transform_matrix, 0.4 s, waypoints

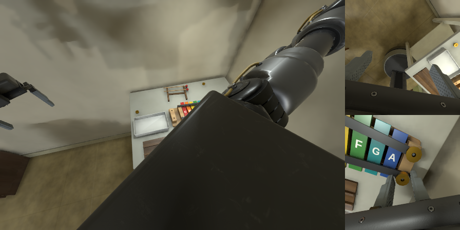R 68 -752 80, 0 0 -100, -1 -100 0, 31. L 589 102 373, 0 0 -100, 0 -100 0, 110. Base. Head -49 57. Camera 96 -53 691, 36 -41 -84, -75 -66 0
right matrix: 1.000 -0.007 -0.002 0.068 -0.007 -1.000 -0.002 -0.752 -0.002 0.002 -1.000 0.080; gripper: 0.031
left matrix: 1.000 0.000 0.000 0.589 0.000 -1.000 0.000 0.102 0.000 0.000 -1.000 0.373; gripper: 0.110
base: 0.000 0.000 0.000
head: -0.851 1.001

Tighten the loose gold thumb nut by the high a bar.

right matrix: 0.615 0.789 -0.001 0.068 0.789 -0.615 -0.004 -0.751 -0.004 0.002 -1.000 0.080
head: -0.849 1.001
